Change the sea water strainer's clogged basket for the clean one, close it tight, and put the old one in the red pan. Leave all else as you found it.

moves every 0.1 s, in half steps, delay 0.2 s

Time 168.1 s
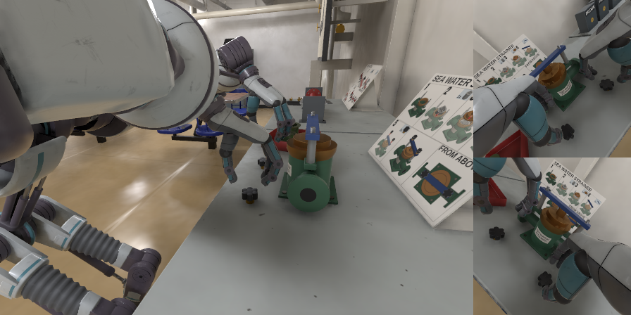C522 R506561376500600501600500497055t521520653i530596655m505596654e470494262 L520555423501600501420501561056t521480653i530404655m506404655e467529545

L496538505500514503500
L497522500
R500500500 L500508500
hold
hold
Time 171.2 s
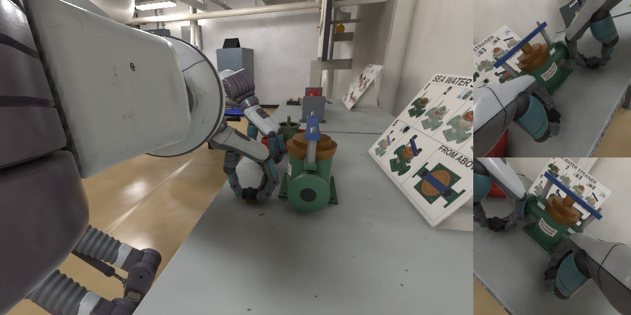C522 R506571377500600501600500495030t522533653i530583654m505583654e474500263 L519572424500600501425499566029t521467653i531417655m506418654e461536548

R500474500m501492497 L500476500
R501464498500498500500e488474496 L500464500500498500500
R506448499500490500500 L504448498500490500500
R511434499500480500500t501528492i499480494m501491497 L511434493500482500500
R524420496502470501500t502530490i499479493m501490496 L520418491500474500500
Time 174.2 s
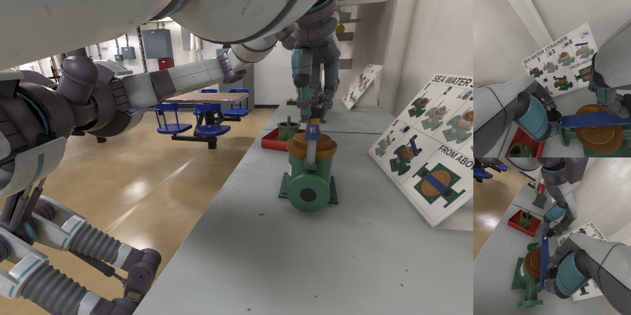C522 R537523372499600500563500577024t522535653i530577654m505583655e465495256 L550524410500600500400500490028t522467653i532417655m505420654e494505513

R500512500 L502514501
R501512498 L502514501
R500510500t502526491i500486495m501487495
Rt503531489i500483494m501486495
R500504500t504535486i499480493m501484494
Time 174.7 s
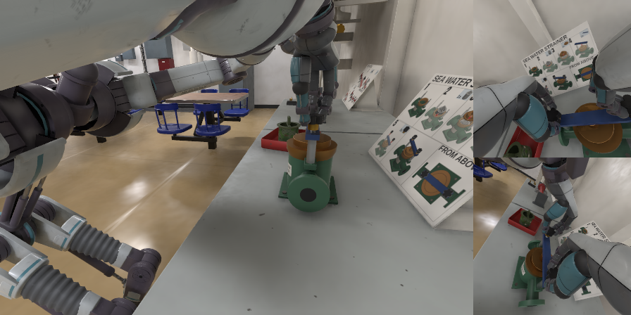C522 R537525372499600500563500577024t521536653i530577654m505583654e465496256 L550525410500600500400500490028t522467653i532417655m505421654e494506514

Rt504536486
Rt504535487
Rt504534487i500481493
Rt504532488i500482493m501485494 L506510499
Rt503530489i500483494m501486495 L507510501
Rt503529490i499484495 L505510504
Rt503528490i499485495 L501510506
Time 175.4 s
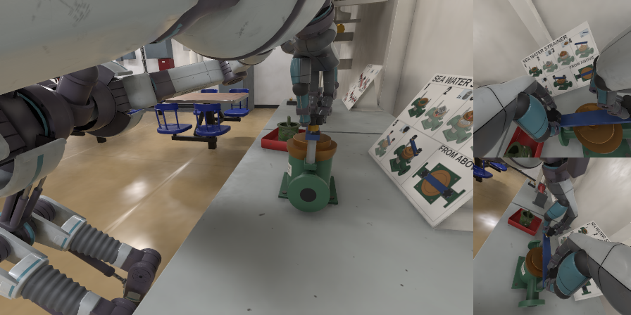C522 R537525372500600500563500577023t521536653i530577654m505583654e465496255 L551525410500600500400500490028t522467653i532417655m505421654e494506514

L496504505t504462486i497528490m501510496
Rt502527491i500486495m502487495 L493498502
L493498499t503464486i498528490
L494498498t503465487
L497498495
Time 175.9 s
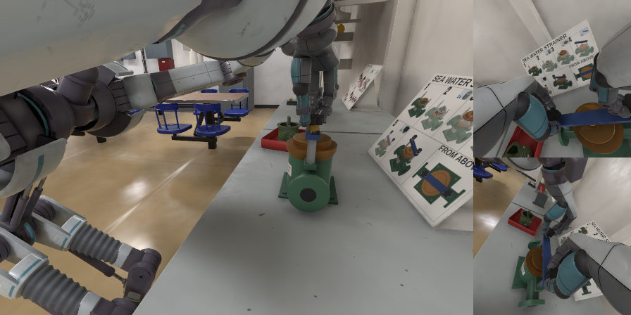C522 R538525372499600500563500577024t522536653i530577654m506582654e465496255 L551526410500600500400500490027t523465653i530415655m505420654e494506514

Rt502529490i499485495 L498498493
L501498496
L502498497t504467488i499528490
L503498500
hold
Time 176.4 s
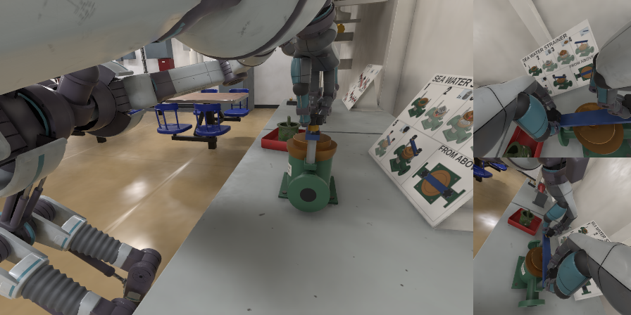C522 R537525372499600500564500577024t521536653i530577654m506582654e465496255 L551526410500600501400500490028t522466653i530416655m505420654e495506514

L500500500
L497502500t503465487
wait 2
R500504503500524500500 L498500499500528500500e487502520
R502504504500550500500e493468505 L498500499500554500500
R502504504500562500500 L497500500499566502500
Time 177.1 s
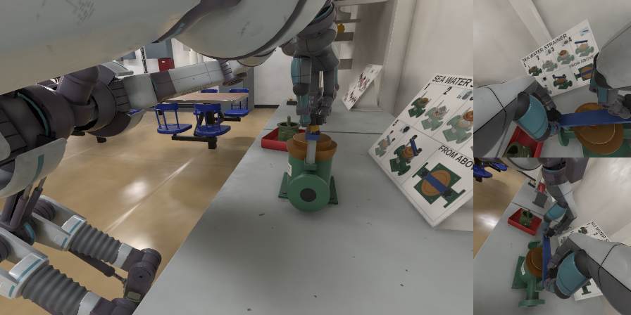C522 R538525372499600501568500573024t522536653i530577654m506582654e464496256 L551526410500600501400500497028t521466653i530416655m505420654e494507515

R503504502499564502500 L497500500499566502500
R503504502499564502500 L497500500499566502500
R503502502498564499500e513456531 L497500500499566502500
R503502502498564499500t504530490m500486495 L497500500499566502500
R503502502497564500500e532474543 L497502500499566502500
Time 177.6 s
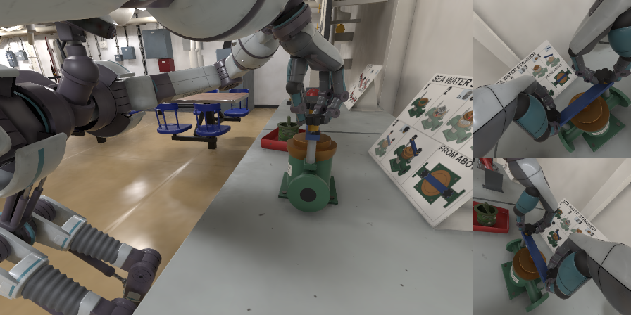C522 R539526373499600501597500526024t521536653i530577654m506583654e465486260 L551526410500600501415499553028t521466653i530416655m505419654e489513523

R504502501499564502500e541490548 L497502500499568502500
R503502500499564502500 L497502500499568502500
R503502500497562500500 L496502502499566502500e514518483
R503502500497562500500 L496502502500566503500
R503502500497564500500t502529490i500486495 L496502502502566501500
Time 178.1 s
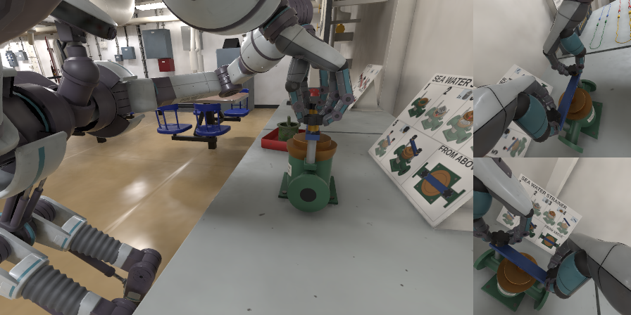C522 R540526373500600502595501470024t522536653i530577654m505582654e474480272 L551526410501600500459500591028t520466653i530416655m505419654e490520523

R503500500497560500500e524462560 L496500502502562501500
R502494501497538500500 L496494502502540501500
R500490500 L496488502
R500488500 L496488502502504501500
hold
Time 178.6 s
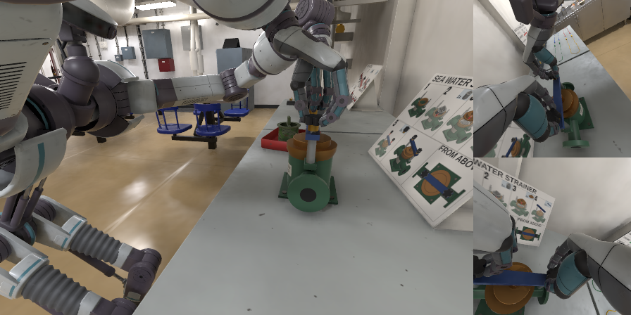C522 R541525373500600501576501435024t521536653i530577654m505582654e478473282 L551526410500600500499500600028t520466653i530416655m505419654e495523516

hold
R500496500t502522493i499490497m501490496 L494494501t505473492i499521494m501509497
R501500498t501508498i500497499m500496499 L496498499t502491498i500507498m501503499
R505502494t500499500i500501500m500501500 L497500495t500501500i500499500m500499500
R509502492 L499500489
R512502489t500501500i500502500m500502500 L498500483i500499500m500499500
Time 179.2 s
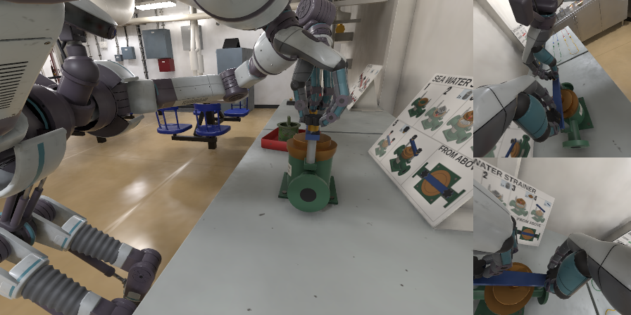C522 R541525372500600501576500436026t521533653i530577654m505582654e478473282 L551526410500600500499500600030t519468653i530415655m505418655e495523515

R514502483t500502499 L501500480t501498500i500498500m500499500
R515500481t501502499i500503500m500503500 L502500478t502498499i500497500m500497500
R518502481t500501499i500508501m500506500e493498492 L503502477t503500499i500494500m500493500e505492491
R521504486t500501499i500512501m500509500 L509504479500498500500t503501499i500492500m501491500
R525506492t499500499i500513501m500511500 L516506480t503501499i500490500m501489500
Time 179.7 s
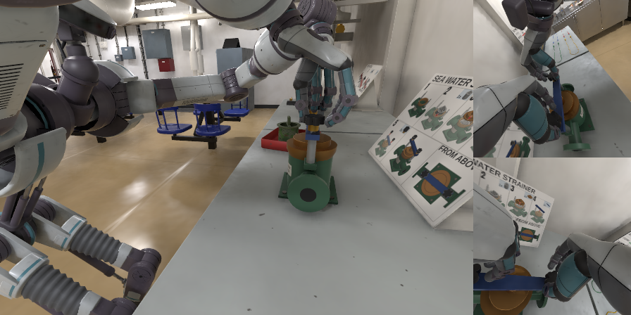C522 R543525371500600501577501436040t522522654i530580654m505585654e478474281 L551526407500600501499499600043t519478654i530413655m505416655e496522513

R530508491500498500500i500510500 L522506476500496500500t503498499i500494500
R536506488500496500500t499506499m501503500 L525506472499496502500t501494499i500498500m500496500
R533506481500494500500t499510499 L519504467499496502500t499489500i500501500
R526504474t498514499 L510502462500496500500t499485500
R515502466501494498500t496515499 L496500461500494497500t502482500
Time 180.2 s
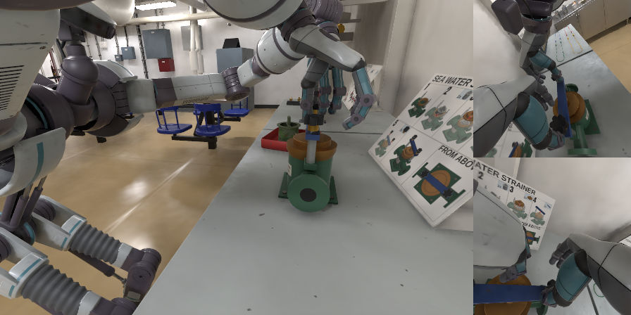C522 R550526369499600501578501437065t525511653i530596655m506597654e479475281 L556527403499600501497499600068t521492653i530403655m506404655e499521508

R502500463t493513499 L483500461498494499500t505482500
R488500464500494497500t492507499 L471498469500494500500t510484500
R476500473498492499500t491501500 L466498485500494500500t512490500
R471500485t492496500 L466500504498494499500t509497500
R470500496500494500500t495493501 L472502516498494499500t505502500
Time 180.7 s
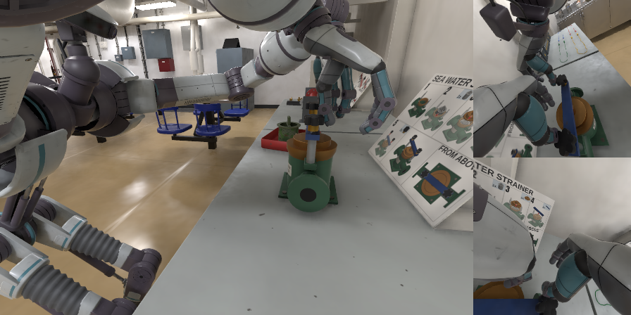C522 R552526361500600501579501439046t523530652i530596654m506597654e475477275 L553527395500600501494499600047t520471652i530404655m506404655e500521506

R473500509500494500500t498491501 L480502522500494500500t499507501e482496532
R475500516500494500500t500489502e494492498 L489502527500494500500t496511501
R479500527500494500500t503488501e501488508 L498502532499496502500t495513501
R488500534500494500500t505489501 L508502535499496502500t494514501
R501502537499496502500t507492501 L522504533499496502500t492513501
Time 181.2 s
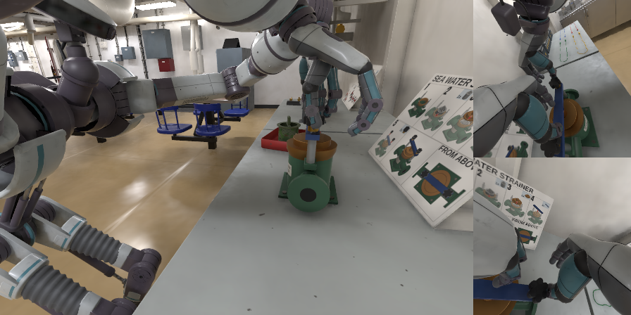C522 R545526361500600501582500443052t514524652i530596654m506597654e472476272 L547527399501600501489499599047t526472653i530404655m506404655e496521513

R514502534499496502500t508495501 L534504525500496500500t490511500
R525502530500496500500t509499501 L540504514500496500500t489506500
R529500521500496500500t509504501 L538502500500496500500t490500499
R532500508500496500500t507508500 L533500488500496500500t493496499
R532500498500496500500t505510500 L526500477500496500500t496493499
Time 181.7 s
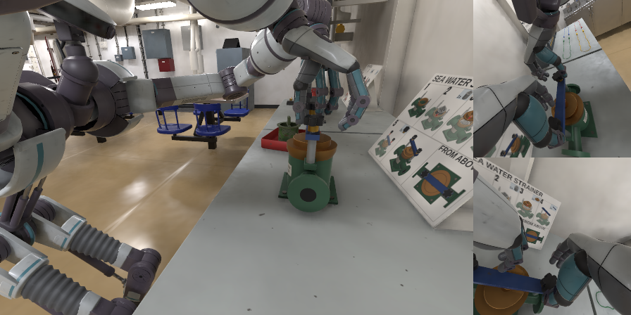C522 R546526370500600501585500447066t520510653i530596654m506597654e477476278 L553527405500600500484500599065t520489654i530404655m506404655e496521514

R528500487501496498500t502512500 L518500471500496500500t499492500
R524502476501496498500t498512500 L509500466501496498500t502490500
R513502467500496500500t495511499 L496500466501496498500t505489500
R502502466500494500500t493508499 L483500466500496500500t507489500
R489500468501494498500t490503499 L473500476500494500500t511491501
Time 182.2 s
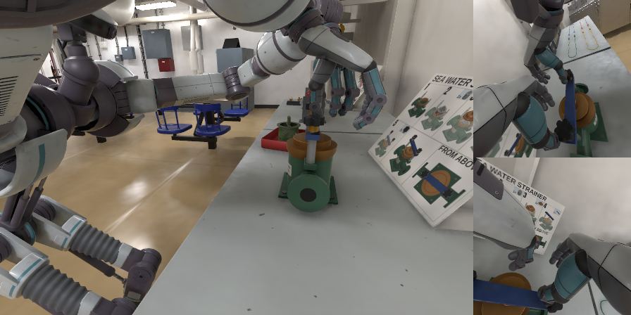C522 R553526368500600501586501449056t530520654i530596654m506597654e477478277 L558527400500600501480499598062t512486652i530404655m506404655e499520509

R478498473501494498500t489498500 L466500485t514494501
R470498483500492500500t490494500e477498474 L463500501500494500500t515500501
R467500497t492490500 L468500515498492499500t512505501e483496527
R468502511498494499500t496489500 L478500528498492499500t507508501e478498537
R472502519498494499500t499489501 L487502533t503509501e481498531
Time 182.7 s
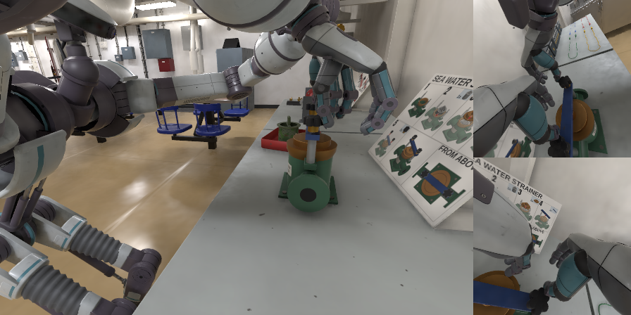C522 R549526361500600501588501453048t518528652i530596654m506597654e472478271 L551527396500600501477499597047t525471652i530404655m506404655e498520511

R479504527500494500500t503489501 L499504533499496502500t499509501
R489500532500496500500t506491501 L511500532499494502500t496509501
R500502536499496502500t508495501 L519502531500494500500t493508501
R511500534499496502500t509498501 L528502525500496500500t492506500
R520502529500496500500t510502501 L536502513500496500500t490503500
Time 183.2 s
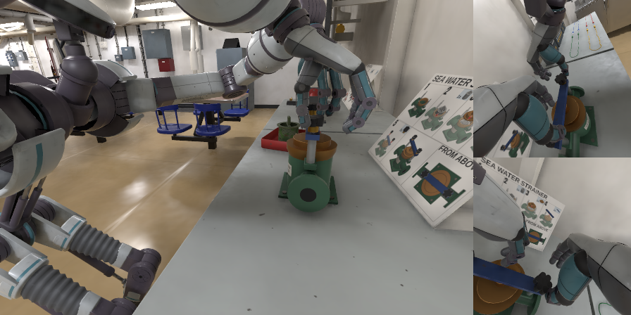C522 R544527366500600501590500457061t514515652i530596654m506597654e473477272 L550527402500600501472499596056t531480654i530404655m506404655e494520517

R528502520500496500500t509505501 L537502502500496500500t489499499
R532502508502496501500t506508500 L534500489500496500500t490495499
R532502498503496500500t503510500 L527500478t493492499
R530500485501496498500t501511500 L518500471501496498500t497490499
R524500476501494498500t498511500 L507500465501496498500t500489500
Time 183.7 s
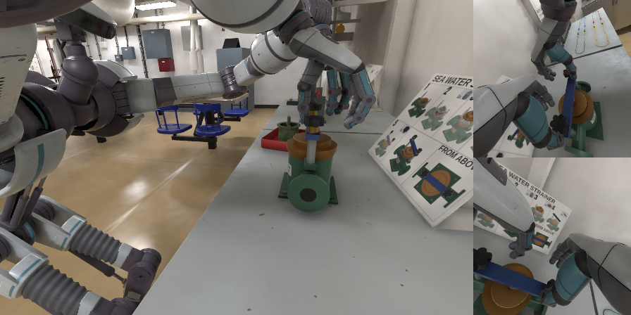C522 R549527372499600501592501460064t526512654i530596654m506597654e477478277 L557527405499600500468499595065t518489653i530404655m506404655e496520514

R515500468t494510499 L495498465500496500500t504489500
R503500464500494500500t492507499 L485498468500494500500t507489500
R489500466t489503499 L474498474t511492500e499490502
R477500471498494499500t488498500 L465498483498494499500t514496501
R467500481500492497500t488492501 L463498498498494499500t514502502
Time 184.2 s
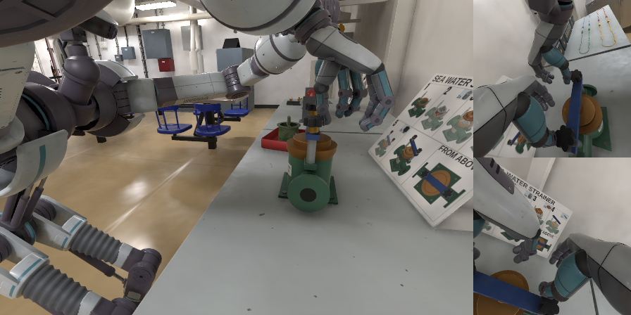C522 R554527366499600501593501463047t530529652i530596654m506597654e474480272 L558527398499600501465499594051t511476652i530404655m506404655e498519510

R464500494t492489501 L467502512500494500500t511506502
R469500506500494500500t496487501e486494489 L477502522500494500500t506508501
R479502514t500489500 L487504526500494500500t502509501
R487500513t503491500 L495502519t498510501
R495500506500498500500t505493500 Lt496509501
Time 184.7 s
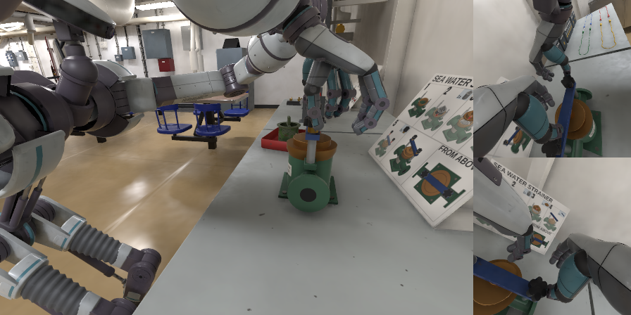C522 R547527363500600501595500467053t514523653i530596654m506597654e470480267 L551527398500600501461499592049t529473653i530404655m506404655e495519515

Rt506496501 Lt494508500
Rt507498501 Lt493506500
Rt507500501 Lt492504499
Rt507501501 Lt491503499
Rt507502501 Lt491502499
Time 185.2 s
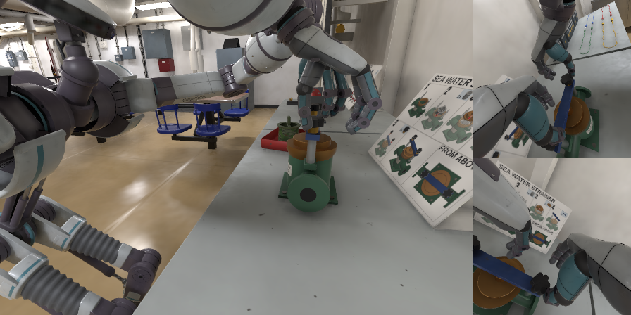C522 R546527364500600501595500469061t518515653i530596654m506597654e470480267 L550527399500600501460499592058t527482654i530404655m506404655e495519516

R502500504t507503500 Lt490501500
Rt507504500
R501500508500498500500t507504500 L507500511500498500500t490500499
R499500517500494500500t508505500 L509500517500494500500t490500499
R499498527500490500500t508505500 L514500527500490500500t489500499
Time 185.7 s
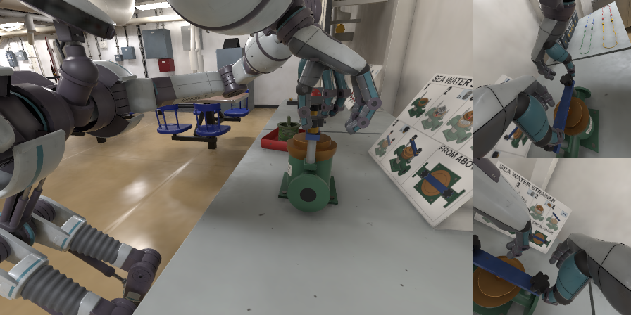C522 R545527364500600501595500470060t519516653i530596654m506597654e470480267 L550527400500600501459499591058t525482654i530404655m506404655e494519516

R501498537500486500500t508505500 L523502532500486500500t488501499
R510500542500484500500t509506500 L533502532500484500500t487500499
R520500542500484500500t509508500 L543504527500482500500t487496499
R531502532500484500500t507510500 L546504513500482500500t490492499e499492502
R535502520500482500500t503511499 L541504500500482500500t496491499e506486489
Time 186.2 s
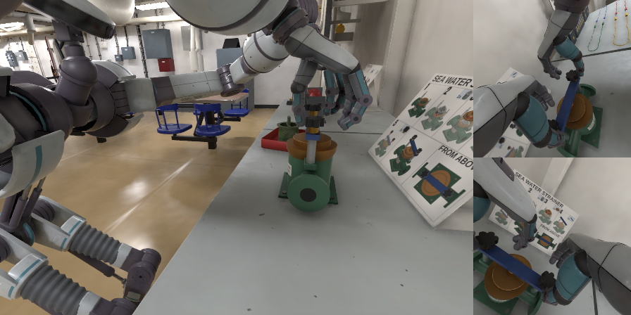C522 R545527372500600500598500482061t525515654i530596654m506597654e473481270 L554527406500600500447499585063t516487653i530404655m506404655e492518519

R532500505502482501500t499508499 L531498487501482498500t501492500
R528498497501482498500t497506499 L523498478501482498500t504494500
R524500489501482498500t494503500 L514500476501482498500t507496500
R522500482501482498500t493502500 L507500472498482499500t508499500
R514500476501482498500t491500500 L496500473498482499500t510499501
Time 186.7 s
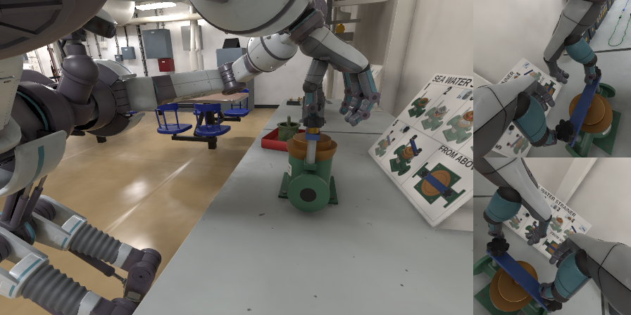C522 R552527375499600500600501496052t530524653i530596654m506597654e475483271 L562527404499600501435499576054t512478652i530404655m506404655e495516515

R501500473501480498500t491497500 L483502476501480498500t511501501
R487500474500480500500t491494500 L474502484501480498500t512504502
R476498478500480500500t493491500 L468502492500480500500t512508502
R470498489500482500500t495488501 L468502508500478500500t509513502
R466500501501482498500t499487501 L473500522500480497500t504514501e484490523
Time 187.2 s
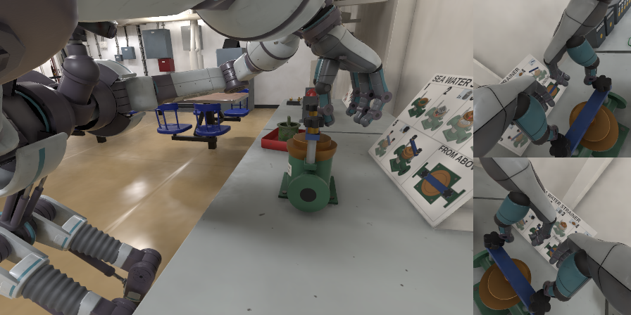C522 R553527369499600500599501514047t518529652i530596654m506597654e470487264 L560527399499600501422499563046t524470652i530404655m506404655e496514513

R467502512500480500500t502488501e484504485 L482500532500480497500t500512501e480490525
R470500522502480501500t505490501 L492502539500480500500t497510500e482494526
R478498531502482501500t507494501 L502502540500482500500t494506500e483498525
R486500537500484500500t508498501 L512502540500482500500t493503500e486494517
R494500539500482500500t509502500 L521500535500482500500t491499500
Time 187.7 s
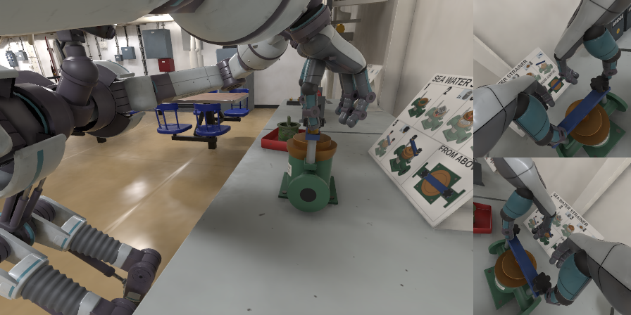C522 R546527371499600501596500529062t514514653i530596654m506597654e467489261 L555527405500600500413500550061t530485654i530404655m506404655e492512519

R504500539500482500500t509506500 L529500531500482500500t490495500
R516504531502482501500t507510500 L535504520502482501500t491491499
R526504526502482501500t504512500 L538502507502480501500t494488499
R529504515500482500500t501514500 L535502492500480500500t497488499
R532502505501482498500t497516500 L528502481501482498500t501488500
